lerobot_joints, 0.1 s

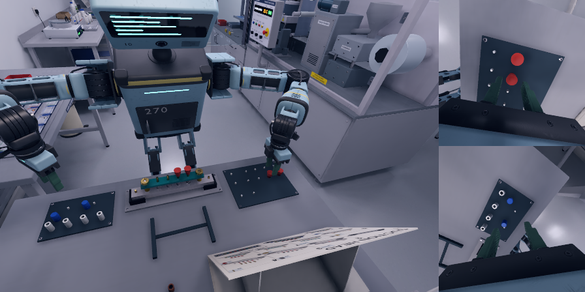R joints 135 77 -100 119 -82 95 -92, 410 -382 151, 0 0 -100, -71 -70 0, 52. L joints 121 69 -102 114 -91 83 -46, 447 362 59, 0 0 -100, 100 0 0, 40. Torso joints 408. Base. Camera 947 -57 657, -73 27 -63, 30 95 6
{"right_j1.pos": 134.9, "right_j2.pos": 76.5, "right_j3.pos": -100.0, "right_j4.pos": 119.4, "right_j5.pos": -82.3, "right_j6.pos": 94.7, "right_j7.pos": -91.6, "right_grip.pos": 47, "left_j1.pos": 121.4, "left_j2.pos": 69.4, "left_j3.pos": -101.8, "left_j4.pos": 113.7, "left_j5.pos": -91.3, "left_j6.pos": 82.5, "left_j7.pos": -45.7, "left_grip.pos": 37, "t1.pos": 408.5, "forward.pos": 0.0, "left.pos": 0.0, "turn_left.pos": 0.0}

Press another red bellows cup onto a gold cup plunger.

{"right_j1.pos": 134.9, "right_j2.pos": 76.6, "right_j3.pos": -99.9, "right_j4.pos": 119.5, "right_j5.pos": -82.3, "right_j6.pos": 94.7, "right_j7.pos": -91.6, "right_grip.pos": 47, "left_j1.pos": 118.7, "left_j2.pos": 69.0, "left_j3.pos": -102.6, "left_j4.pos": 113.2, "left_j5.pos": -93.4, "left_j6.pos": 79.9, "left_j7.pos": -45.5, "left_grip.pos": 37, "t1.pos": 408.4, "forward.pos": 0.0, "left.pos": 0.0, "turn_left.pos": 0.0}
